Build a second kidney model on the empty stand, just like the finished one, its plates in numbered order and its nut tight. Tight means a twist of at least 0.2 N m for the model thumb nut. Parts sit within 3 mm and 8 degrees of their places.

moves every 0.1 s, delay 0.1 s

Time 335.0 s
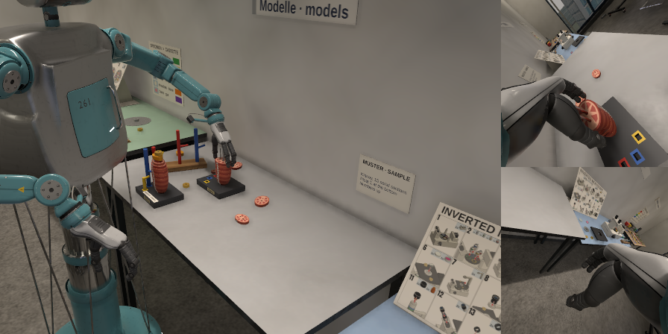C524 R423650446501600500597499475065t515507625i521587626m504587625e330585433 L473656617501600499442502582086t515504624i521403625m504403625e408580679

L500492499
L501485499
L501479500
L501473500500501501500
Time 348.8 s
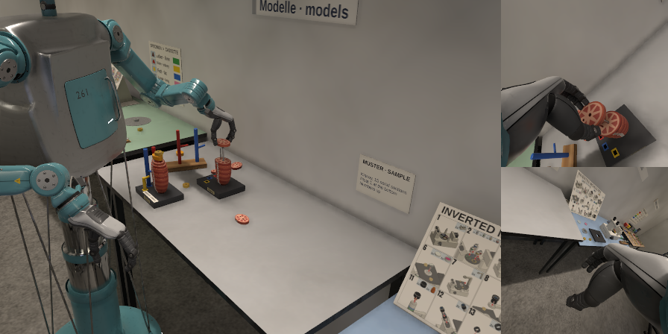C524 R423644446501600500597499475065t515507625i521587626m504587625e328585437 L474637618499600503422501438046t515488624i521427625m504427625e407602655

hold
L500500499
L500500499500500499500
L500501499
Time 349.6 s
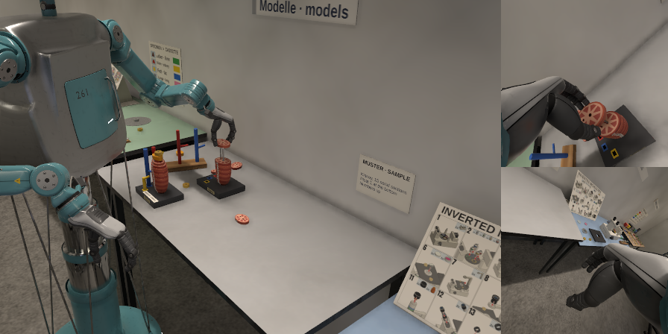C524 R423644446501600500597499475065t515507625i521587626m504587625e328585437 L474637618500600503422501438046t515488625i521428626m504427625e407603655

L500502500
hold
L499501500
hold
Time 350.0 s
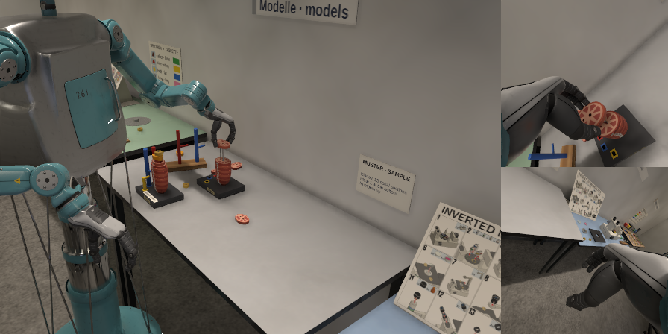C524 R423644446501600500597499475065t515507625i521587626m504587625e328585437 L474638618500600503422501438046t515488625i521428626m504427625e407603655

hold
hold
L500502500499499500500
L500504500498499499500
L500505500
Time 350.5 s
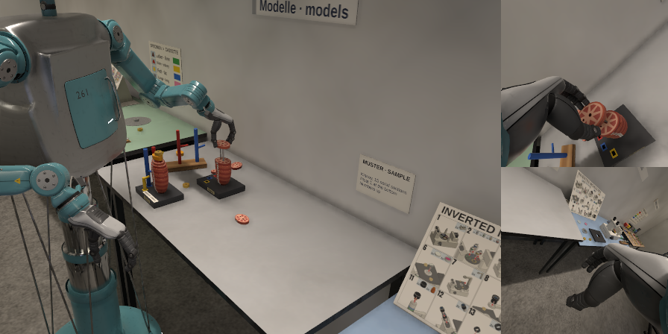C524 R423644446501600500597499475065t515507625i521587626m504587625e328585437 L474639618500600502422501437046t515488625i521428626m504427625e406603655

L500504500
L500503500
L500503500
hold
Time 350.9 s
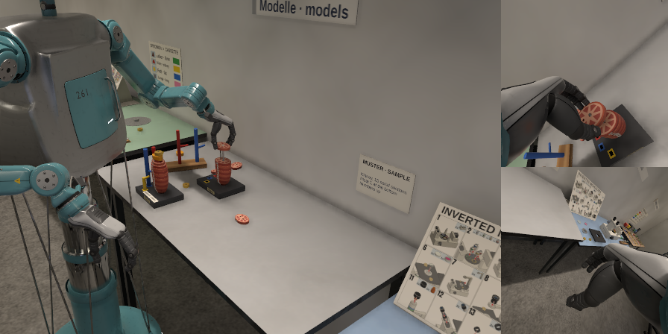C524 R423644446501600500597499475065t515507625i521587626m504587625e328585437 L474640618501600501422501437046t515488625i521428626m504427625e405604655

hold
hold
L500500500499500500500
hold
L500501500499500499500
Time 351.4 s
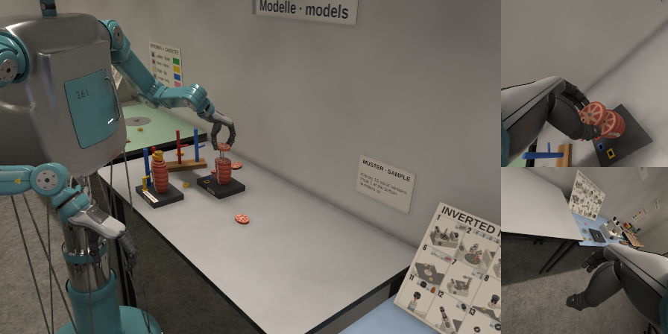C524 R423644446501600500597499475065t515507625i521587626m504587625e328585437 L474641618501600500422500437046t515488625i521428626m504427625e405604655

L500502500
L499502500
L499502500
hold
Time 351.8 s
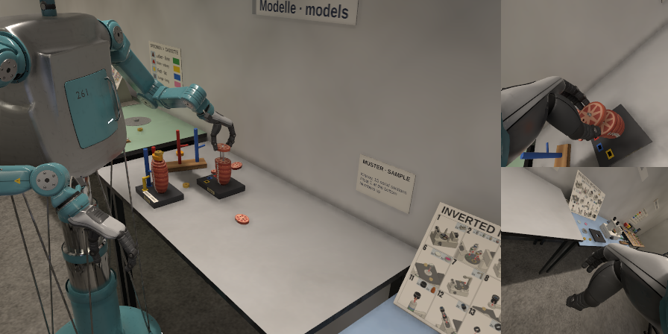C524 R423644446501600500597499475065t515507625i521587626m504587625e328585437 L474642618502600499422501437046t515488625i521427626m504427625e404604656

L500501500
L500502500
hold
hold
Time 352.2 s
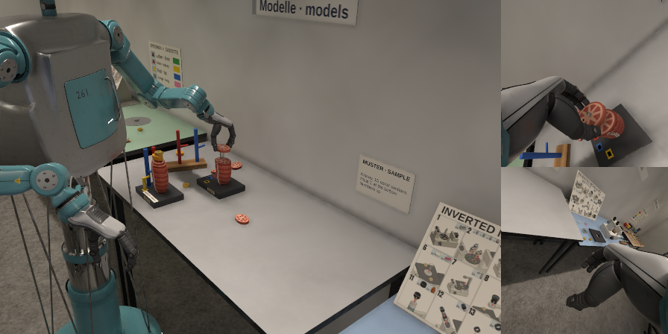C524 R423644446501600500597499475065t515507625i521587626m504587625e328585437 L474642618501600500422501437046t515488625i521427626m504427625e404604656

hold
L500503499
L500507500
L500512500
L500516499
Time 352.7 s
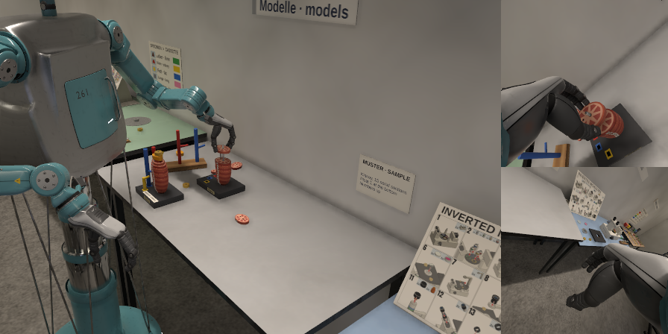C524 R423644446501600500597499475065t515507625i521587626m504587625e328585437 L474644618501600499422501437046t515488625i521427626m504427625e403604655

L500518500
L499518500
L499514500
L499509500
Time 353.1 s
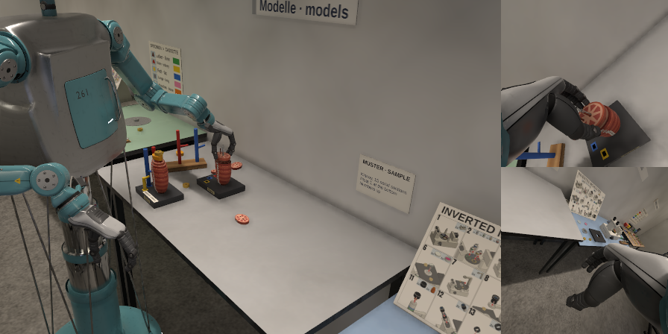C524 R423644446501600500597499475065t515507625i521587626m504587625e328585437 L474652618501600500422501437045t515488625i521427626m504427625e401606654

L500504499
hold
hold
Lt502485498i500509498m500508498
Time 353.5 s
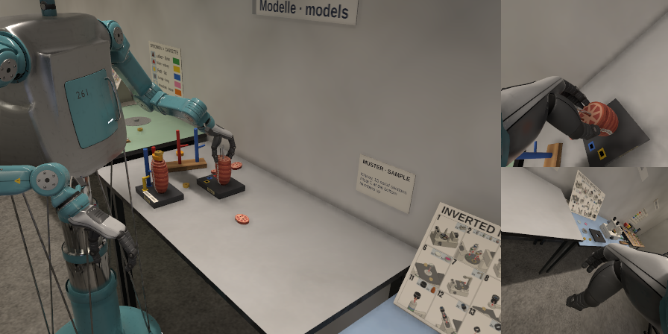C524 R423644446501600500597499475065t515507625i521587626m504587625e328585437 L474653618502600499422501437045t515487625i521427626m504426625e401606654

Lt501489499i500507499m500506499
Lt500496500i500502500m500502500
L499500500t500501500i500499500m500499500
Lt500501500i500499500m500499500
Lt500502500i500498500m500498500
Lt500503500i500498500m500498500
Lt500505500i500493500m500493500
Lt500508500i500488500m500489500
Lt500504500
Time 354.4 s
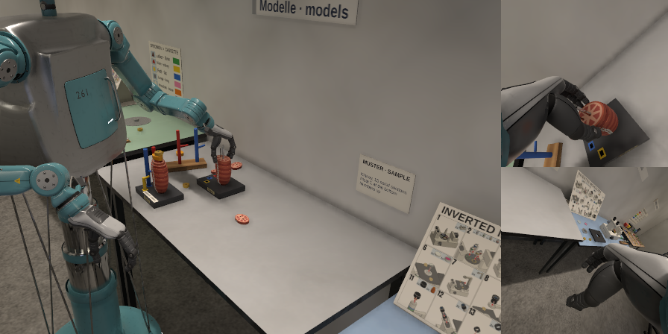C524 R423644446501600500597499475065t515507625i521587626m504587625e328585437 L474653618501600499422501437058t514492625i521419626m504419625e401606654

Lt501501500
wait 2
L501499500
L500493500
L500484501e506495504
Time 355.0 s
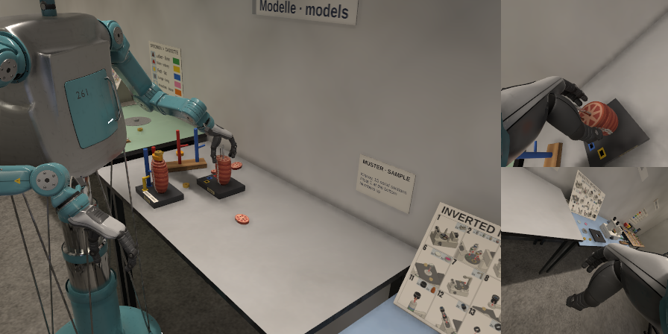C524 R423644446501600500597499475065t515507625i521587626m504587625e328585437 L474653618501600499422501437064t515493625i521414626m504414625e401606654

L500475500501500501500e509493505
L501469500
L501469500
L501471500
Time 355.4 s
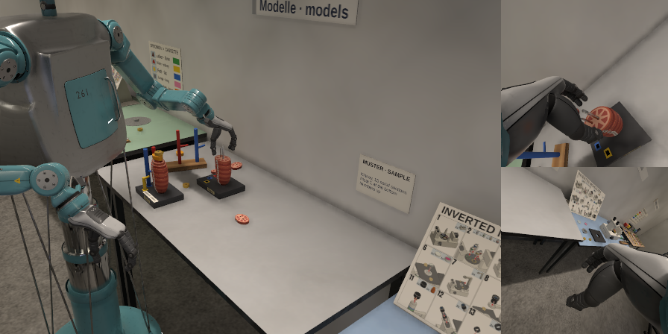C524 R423644446501600500597499475065t515507625i521587626m504587625e328585437 L474642618501600500422501437064t515493625i521414626m504414625e405603655

L500478500
L500485500
L500492500500500501500
hold
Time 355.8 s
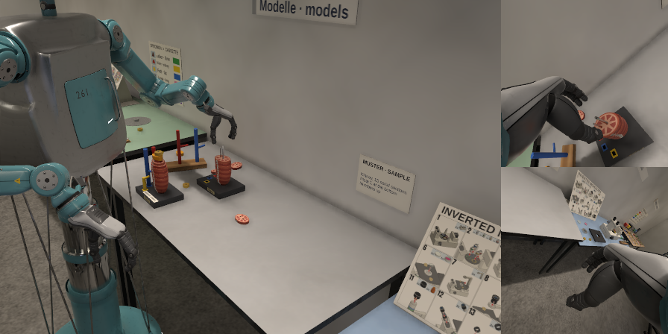C524 R423644446501600500597499475065t515507625i521587626m504587625e328585437 L474633618501600500422501437064t515493625i521414626m504414625e407602655

hold
hold
L501501505500503500500
L503501510500506500500t500499500
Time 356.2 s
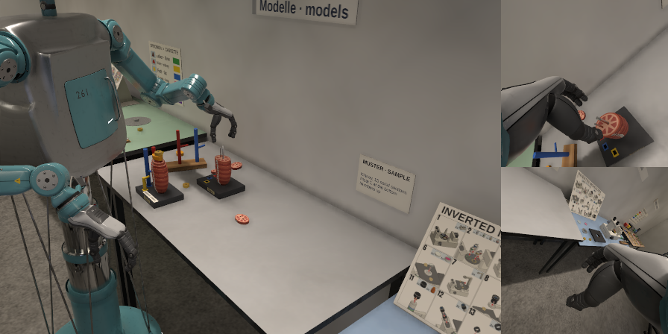C524 R423644446501600500597499475065t515507625i521587626m504587625e328585437 L474633618500600500422500437064t515493625i521414626m504414625e407602656

L504501516500509500500t500498500m500501500
L504501521500511500500t500500499m501500500
L505501525500514500500t500499500m500501500
L507501527500516499500t500494500i500503500m500503500e487471533
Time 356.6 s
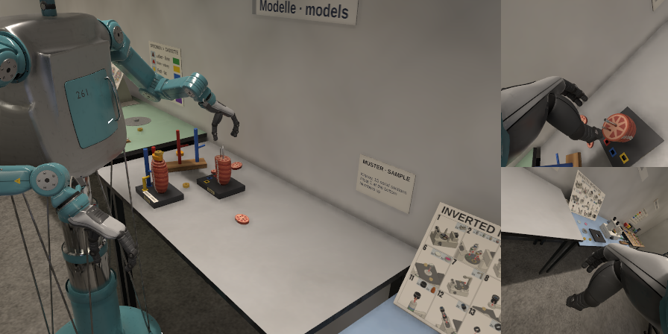C524 R423644446501600500597499475065t515507625i521587626m504587625e328585437 L476634625500600500414500449063t515492624i521414626m504415625e403595666

L507500528500516499500t500499500i500498500m500501500
L507500529500516500500t500496500i500501500m500501500
L507501529500517500500t500502500m500499500
L507501529500517500500
